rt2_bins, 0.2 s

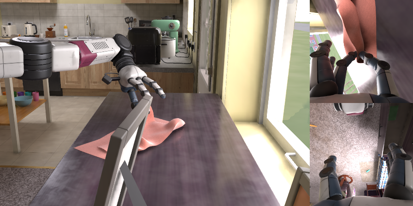R 454 73 1229, 0 0 -100, 0 100 0, 126, tips 0 -75 145, 23 74 147, 0 74 147, -23 74 147. L -319 760 1092, 58 42 -70, -56 -42 -71, 0, tips 0 4 143, 23 -78 145, 0 -8 150, -23 -77 145. Camera 606 828 1382, -96 -4 -28, -4 100 1

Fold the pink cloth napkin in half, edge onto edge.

0 128 128 128 128 128 128 0 128 128 128 128 128 128 128 128 128 128 128 128 128 128 128 128 128 128 255 128 128 128 128 128 128 128 128 128 128 128 128
